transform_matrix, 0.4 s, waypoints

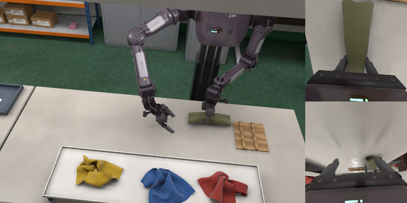R 462 -225 861, -1 67 -74, -100 -1 0, 110. L 376 -19 840, 0 0 -100, 100 2 0, 50. Base. Camera 1524 -283 2130, -69 -4 -72, -9 100 3
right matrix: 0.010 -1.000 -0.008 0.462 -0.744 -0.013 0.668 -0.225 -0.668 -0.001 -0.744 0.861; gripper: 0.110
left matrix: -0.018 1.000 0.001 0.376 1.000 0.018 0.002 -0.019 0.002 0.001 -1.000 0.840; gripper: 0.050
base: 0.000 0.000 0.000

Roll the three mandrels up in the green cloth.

right matrix: 0.010 -1.000 -0.008 0.462 -0.744 -0.013 0.668 -0.225 -0.668 -0.001 -0.744 0.862
left matrix: -0.017 1.000 0.003 0.394 1.000 0.017 0.002 -0.018 0.002 0.003 -1.000 0.832; gripper: 0.041
